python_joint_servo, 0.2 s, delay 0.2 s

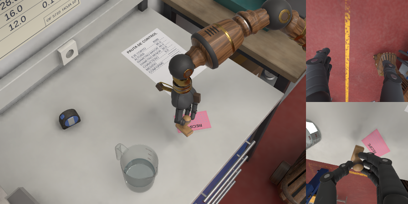R joints -32 139 66 -23 77 -35, 574 -533 136, 5 19 -98, -95 -28 -10, 23, tips 0 -19 144, 23 12 144, 0 22 147, -23 15 146. L joints -32 134 45 -38 92 -121, 509 688 203, 0 0 -100, 0 -100 0, 126, tips 0 76 145, 23 -74 147, 0 -74 147, -23 -74 147. Torso joints 572. Camera 1192 -163 1310, -42 -35 -84, -66 75 2
right.servo_j([-0.562, 2.432, 1.157, -0.396, 1.351, -0.613])
right.gripper.move(0.023)
right.move_thumb(0.000, -0.019, 0.144)
right.move_index(0.023, 0.012, 0.144)
right.move_middle(0.000, 0.022, 0.147)
right.move_ring(-0.023, 0.015, 0.146)
left.servo_j([-0.552, 2.330, 0.786, -0.666, 1.614, -2.110])
left.gripper.move(0.126)
left.move_thumb(0.000, 0.076, 0.145)
left.move_index(0.023, -0.074, 0.147)
left.move_middle(0.000, -0.074, 0.147)
left.move_ring(-0.023, -0.074, 0.147)
torso.move(0.572)

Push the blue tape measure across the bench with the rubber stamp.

right.servo_j([-0.436, 2.315, 1.112, -0.409, 1.297, -0.500])
right.gripper.move(0.008)
right.move_thumb(0.000, -0.008, 0.140)
right.move_index(0.023, 0.011, 0.144)
right.move_middle(0.000, 0.007, 0.143)
right.move_ring(-0.023, 0.009, 0.144)
left.servo_j([-0.552, 2.330, 0.786, -0.667, 1.614, -2.109])
